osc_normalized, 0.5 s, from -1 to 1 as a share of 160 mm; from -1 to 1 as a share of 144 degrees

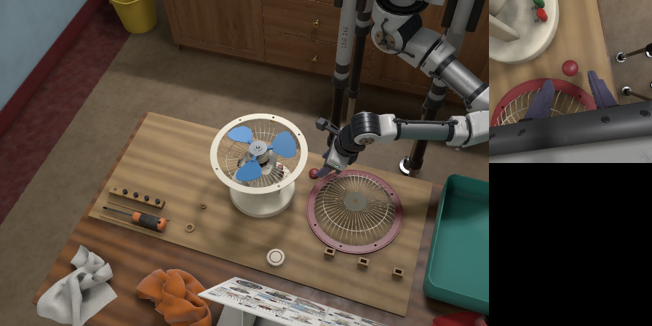R 555 -92 74, 0 -42 -91, -100 -1 0, 52. Base. Camera 1351 94 1297, -49 -27 -83, -37 93 -8

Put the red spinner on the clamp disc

[0.003, -0.092, -0.134, 0.000, 0.000, 0.000, 0.11, 0.000, 0.000, 0.000]
